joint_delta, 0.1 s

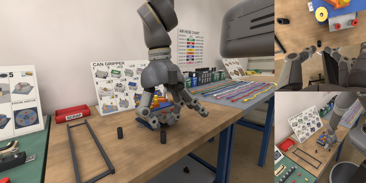R joints -89 39 -39 143 67 26 61, 260 229 72, 1 -5 -100, 10 -99 5, 25, tips 0 -25 175, 30 124 157, 0 23 178, -30 120 161. Torso joints 900. Base. Camera -57 367 241, 96 -19 -22, -21 -98 -6

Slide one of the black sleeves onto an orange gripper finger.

R499501501499500501502501t500500500i500499501m500500500r500503497 B500500500
